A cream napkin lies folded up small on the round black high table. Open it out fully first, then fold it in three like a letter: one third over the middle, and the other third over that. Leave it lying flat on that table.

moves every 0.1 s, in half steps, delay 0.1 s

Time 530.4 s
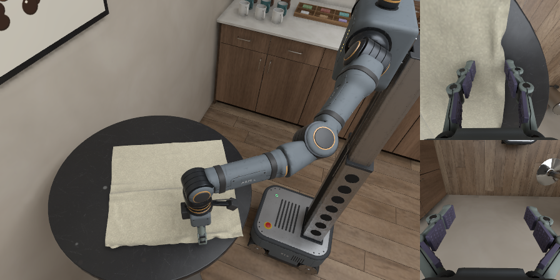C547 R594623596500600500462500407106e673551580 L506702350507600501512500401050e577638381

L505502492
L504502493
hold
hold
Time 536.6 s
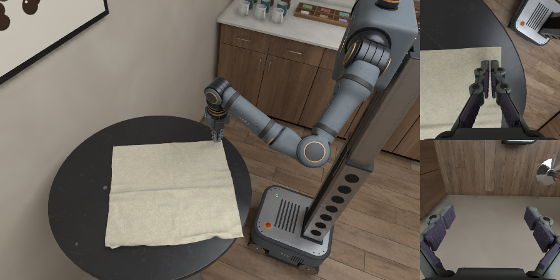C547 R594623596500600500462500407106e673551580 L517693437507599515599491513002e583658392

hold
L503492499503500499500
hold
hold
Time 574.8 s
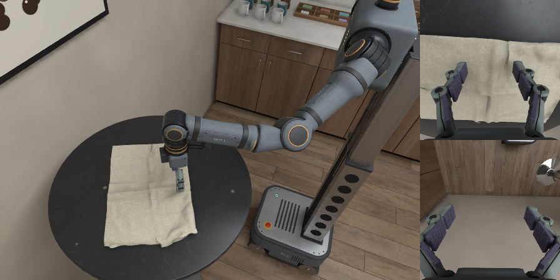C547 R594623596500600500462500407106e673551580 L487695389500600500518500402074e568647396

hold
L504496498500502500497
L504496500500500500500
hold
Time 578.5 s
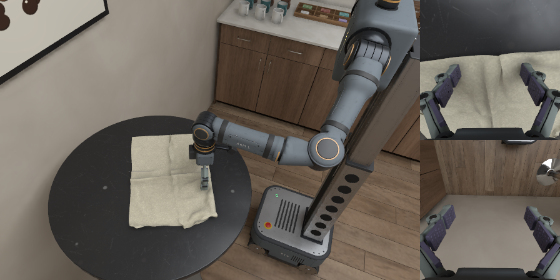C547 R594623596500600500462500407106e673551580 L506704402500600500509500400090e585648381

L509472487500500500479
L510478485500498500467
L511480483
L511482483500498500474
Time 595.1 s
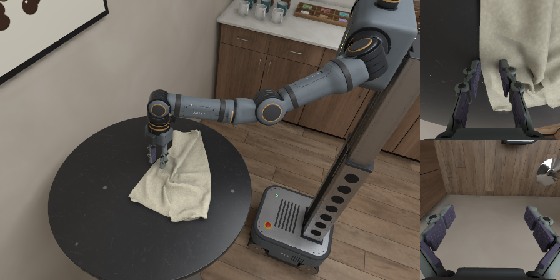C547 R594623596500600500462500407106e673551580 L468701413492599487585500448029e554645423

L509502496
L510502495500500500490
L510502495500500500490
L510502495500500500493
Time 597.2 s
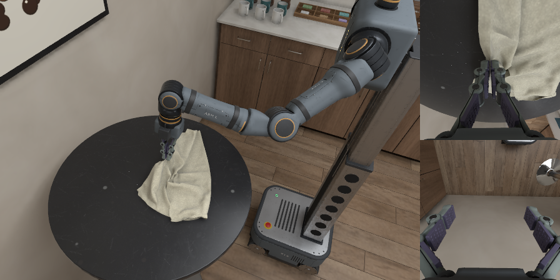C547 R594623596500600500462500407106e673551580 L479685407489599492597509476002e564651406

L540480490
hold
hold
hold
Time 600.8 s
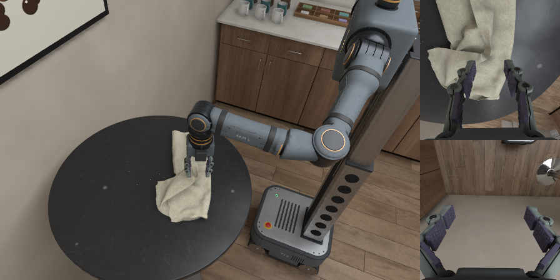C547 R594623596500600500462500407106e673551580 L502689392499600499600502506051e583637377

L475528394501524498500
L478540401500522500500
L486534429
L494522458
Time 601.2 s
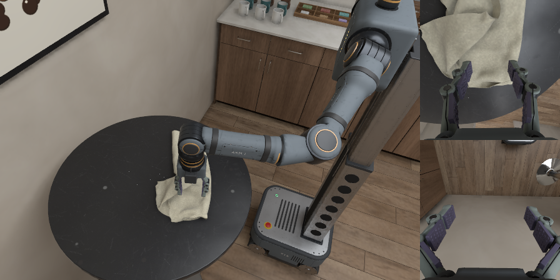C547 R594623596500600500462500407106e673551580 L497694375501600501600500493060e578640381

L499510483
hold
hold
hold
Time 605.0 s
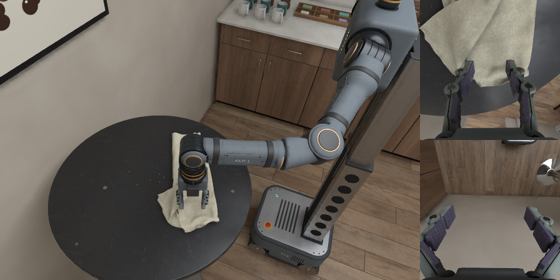C547 R594623596500600500462500407106e673551580 L497693369500600496600500497047e578639381

L451474525489552502497
L451480525489552502500
L452486524488552504496
L453492525488554504500
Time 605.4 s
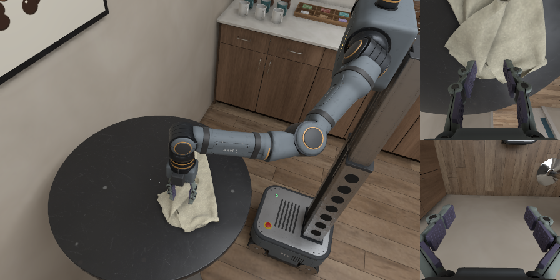C547 R594623596500600500462500407106e673551580 L489690372497600491596500471040e571642389

L454500527487554506497
L454504527487552506500
L454510527487552509497
L455510526487552509500
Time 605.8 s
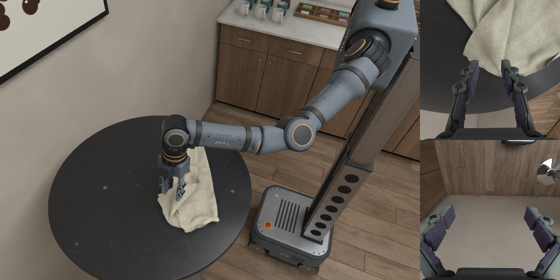C547 R594623596500600500462500407106e673551580 L482691376493599487586500449036e568644394

L458512525489550510500
L469508518492536509500
L484504511494522506500
hold
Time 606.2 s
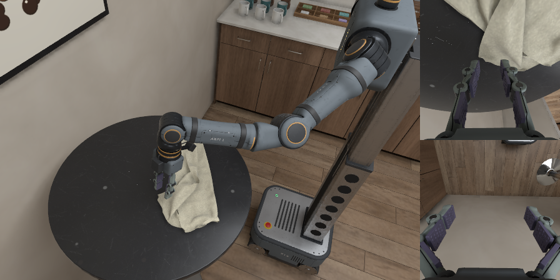C547 R594623596500600500462500407106e673551580 L476693379485598485571500430034e565646398

hold
hold
hold
L499508502503484499497
L494520501505470496495
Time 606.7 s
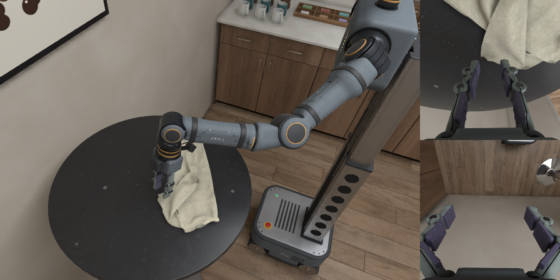C547 R594623596500600500462500407106e673551580 L475693379484597484569500428034e565646399

L492532502508456495500
L492538502506454494500
L495540504505464496500
L500536504504476498494
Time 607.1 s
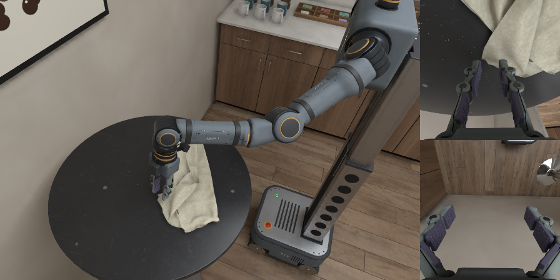C547 R594623596500600500462500407106e673551580 L474697379489598485581500441029e561644404

L503524502
L507514500500494500493
L509504496499498502500
L511502498499500502491
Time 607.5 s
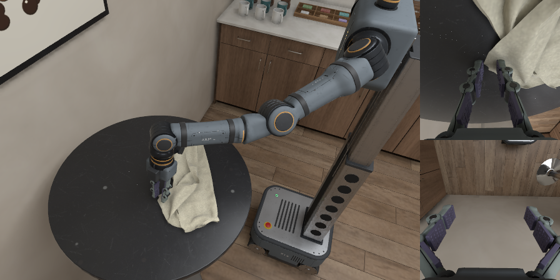C547 R594623596500600500462500407106e673551580 L474702380492599485586500450017e558642407

L512502496
L511500498500500500500
L511500498500500500497
L509500496
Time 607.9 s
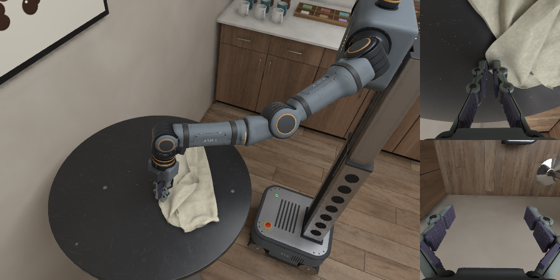C547 R594623596500600500462500407106e673551580 L475702379491598485587500450006e559644406

L510500495
L512500496
hold
hold
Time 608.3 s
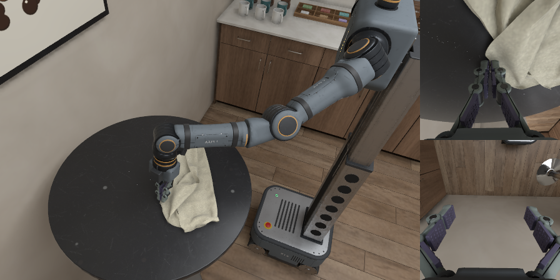C547 R594623596500600500462500407106e673551580 L476702379491598485586500450002e561645404

hold
hold
L507482497501500498500
L508464495502502497500
L515444491505504496500
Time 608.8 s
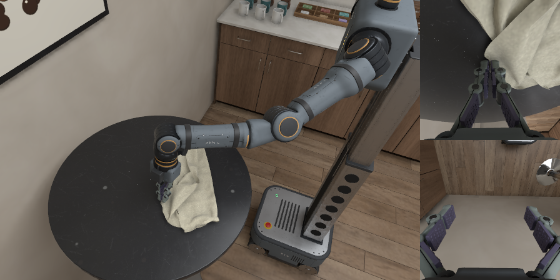C547 R594623596500600500462500407106e673551580 L476702378492599485586500450002e561644404

L522430488507504497500
L535424482510504495500
L544422476512504493500
L557428470515506491500
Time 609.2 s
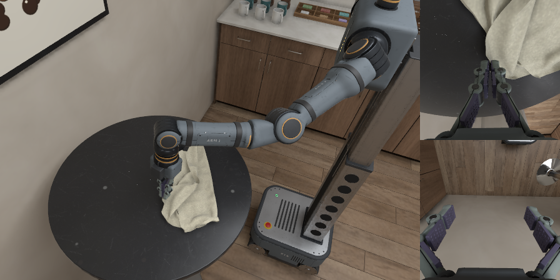C547 R594623596500600500462500407106e673551580 L479692376493599489585500448002e563642398

L567438467516506489500
L575448465518506487500
L576458463518506487500
L561470472
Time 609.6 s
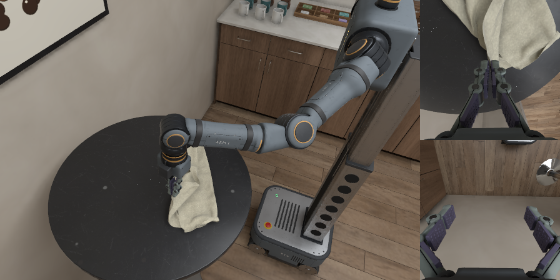C547 R594623596500600500462500407106e673551580 L486684372497600495584500446002e567639391

hold
hold
hold
hold
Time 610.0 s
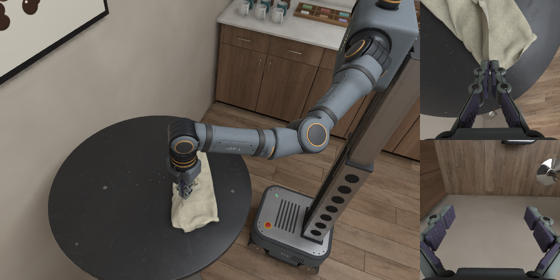C547 R594623596500600500462500407106e673551580 L493681368501600501583500444002e572636385

hold
hold
hold
L507496500
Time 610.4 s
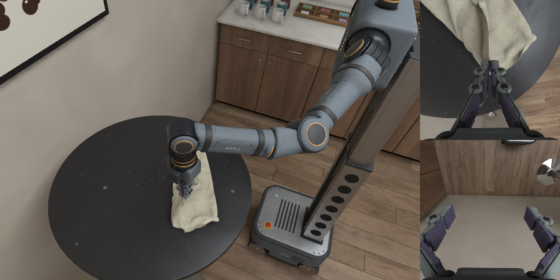C547 R594623596500600500462500407106e673551580 L493681369501600501583500444002e572636385

L507498500
L507498500
hold
hold
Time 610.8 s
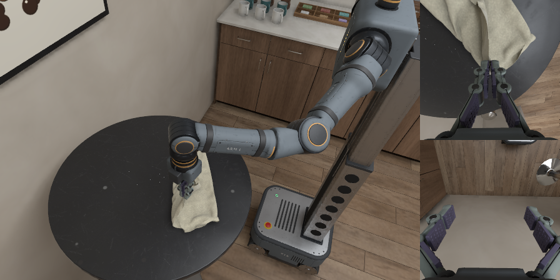C547 R594623596500600500462500407106e673551580 L494680368501600501583500444002e572636384

hold
L527504491508502495500
L550512482514504493500
L567522474518506487500
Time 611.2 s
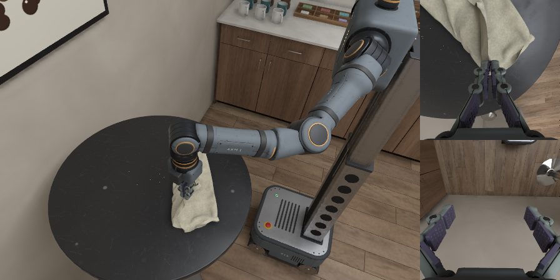C547 R594623596500600500462500407106e673551580 L496681367503600503583500444002e574635383

L574530469518506487500
L570538472516506489500
L566544475514506490500
L555548481512504493500
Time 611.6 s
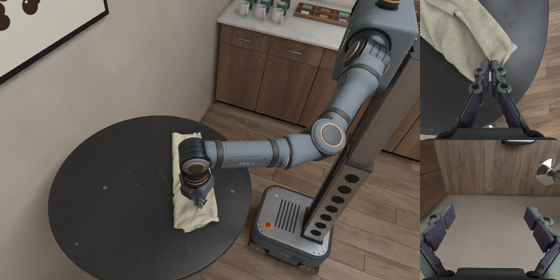C547 R594623596500600500462500407106e673551580 L506687363509599512581500441002e580632377

L547548485509504494500
L538550489508502495500
L530546491
L520534494504500498500
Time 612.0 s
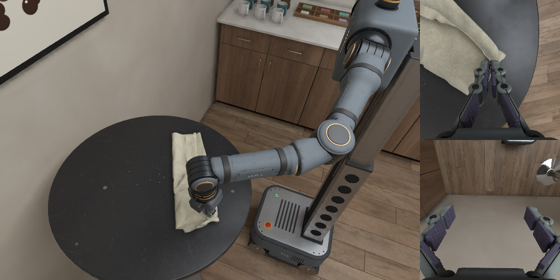C547 R594623596500600500462500407106e673551580 L511694361512598516580500440002e583631375

hold
hold
hold
hold
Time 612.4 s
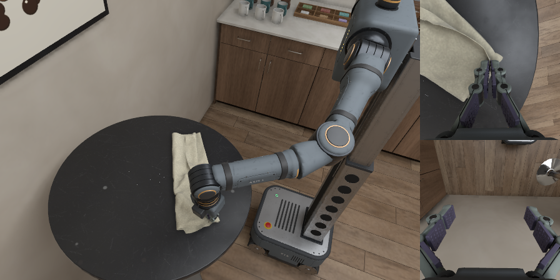C547 R594623596500600500462500407106e673551580 L513698360513598517580500440002e583633375

hold
hold
hold
L502496504
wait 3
L503498502
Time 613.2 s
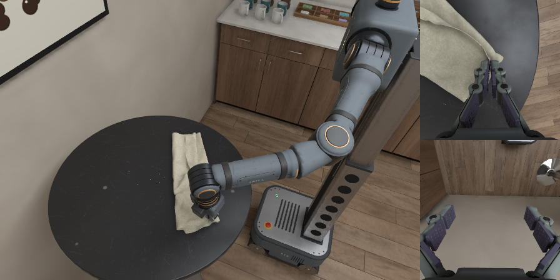C547 R594623596500600500462500407106e673551580 L513697360513598517580500440002e583633375

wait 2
L504498500
L507498493
L510500485500500500507
L515500481
L516498482501500498517
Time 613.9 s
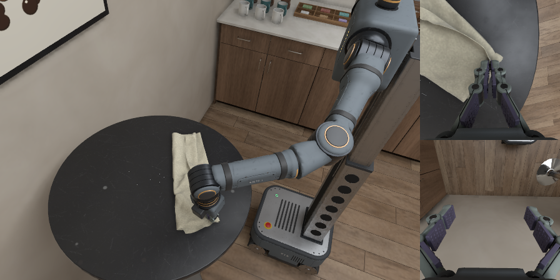C547 R594623596500600500462500407106e673551580 L513698360513598517580500440002e583633375

L520496484502500497500
L519492489505500496512
L516478494505500496500
L507464500505498496503
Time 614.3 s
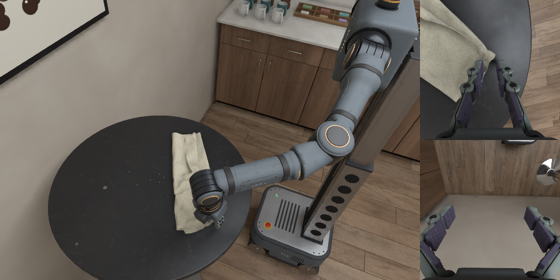C547 R594623596500600500462500407106e673551580 L515698357514597518580500440023e583632375

L492446521507492497500
L474438548505484496503
L457444582500472500500
L445458612493462503504
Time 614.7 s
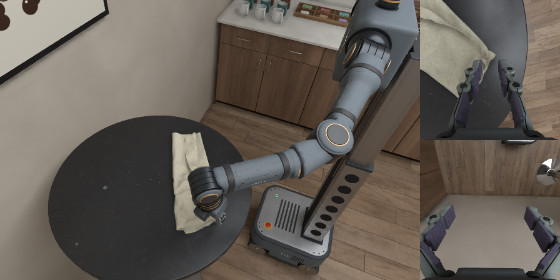C547 R594623596500600500462500407106e673551580 L514692358515596522582500442029e582631375

L443472634490456505500
L445480645488454507503
L454488653491454506500
L462494656495456504504
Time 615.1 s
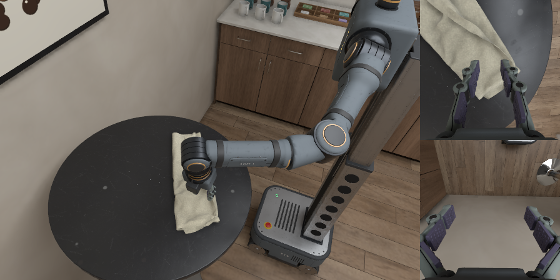C547 R594623596500600500462500407106e673551580 L504686378509598519593499462036e580634377

L470500659498458503500
L475502662502458501504
L477504661503460502500
L479506662504460500500
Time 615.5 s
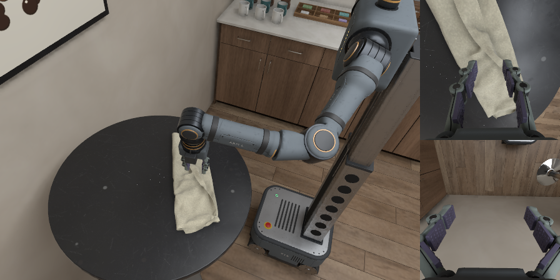C547 R594623596500600500462500407106e673551579 L499687402504598518599499484045e577644385

L481514659502462501500
L481520656499464502504
L483528648493468500500
L484532637486472500500
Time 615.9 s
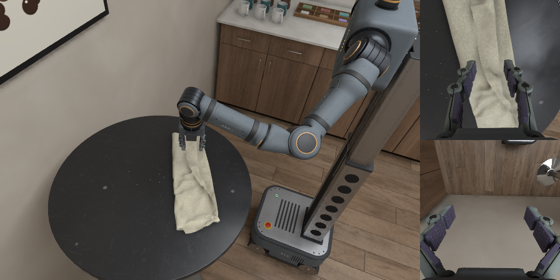C547 R594623596500600500462500407106e673551580 L496689423500598519600500501049e573653395

L489524600
L494514561490490501500
hold
hold
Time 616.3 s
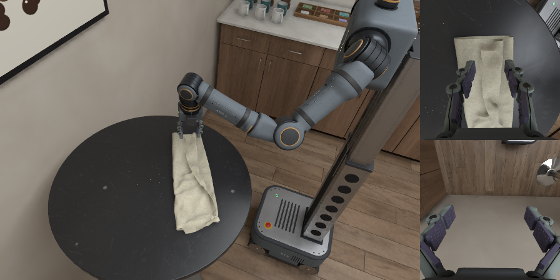C547 R594623597500600500462500407106e673551580 L494693441499599512599500513049e570662414

hold
hold
L508522491492498497503
L513544487485496498500
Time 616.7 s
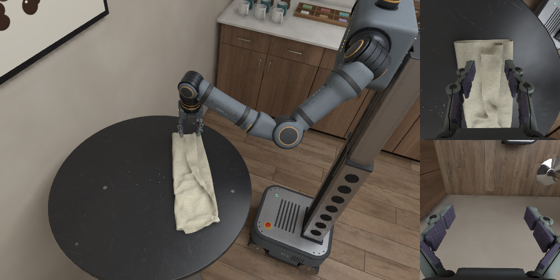C547 R594623596500600500462500407106e673551580 L494693441498599512599500514049e570662414

L516556486
L511552490
L504536493
L498522496497500501509
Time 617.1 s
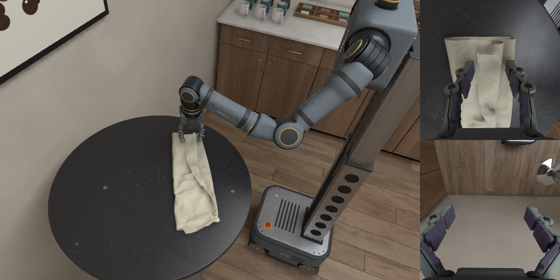C547 R594623596500600500462500407106e673551580 L495701439499600506599500515052e572665415

L492510495
L491508496500500500512
L488508497
L488508497500500500511
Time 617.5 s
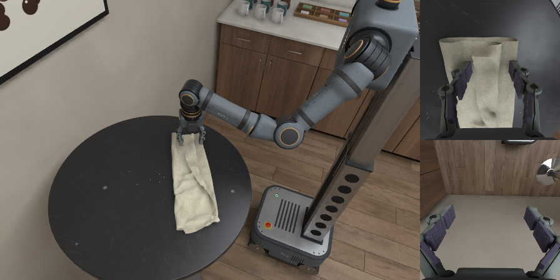C547 R595623596500600500462500407106e673551580 L494703439499600505599500515066e571665416

L488510497
L488510497500500500510
hold
hold
